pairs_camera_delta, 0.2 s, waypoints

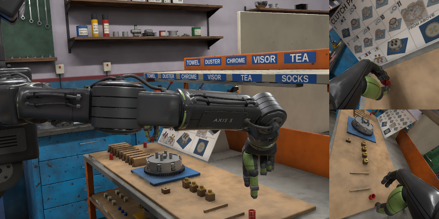R 209 184 807, 5 99 14, 14 -15 98, 50, tips 15 14 125, 23 80 125, 6 79 126, -10 40 66, -22 39 59. L -58 127 1508, 4 99 13, -71 12 -70, 10, tips 15 -34 124, 24 -60 126, 7 -58 126, -10 -42 59, -22 -41 54. Base. Camera 398, -5 -99 -14

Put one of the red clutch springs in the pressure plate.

R: position x=+1 y=+29 z=+4 rotation rx=+0.1 ry=+0.1 rz=-0.1 grip=-19 thumb thumb_x=+0 thumb_y=+9 thumb_z=+0 index index_x=+0 index_y=-11 index_z=+0 middle middle_x=+0 middle_y=-9 middle_z=+0 ring ring_x=+0 ring_y=+0 ring_z=+0 little little_x=+0 little_y=+0 little_z=+0 | L: position x=+7 y=-2 z=-53 rotation rx=-0.1 ry=+10.3 rz=+1.6 grip=-10 thumb thumb_x=+0 thumb_y=-6 thumb_z=-1 index index_x=+0 index_y=+3 index_z=+0 middle middle_x=+0 middle_y=+3 middle_z=-1 ring ring_x=+0 ring_y=+1 ring_z=+1 little little_x=+0 little_y=+0 little_z=+0 | base forward=+0 left=+0 turn_left=+0.0
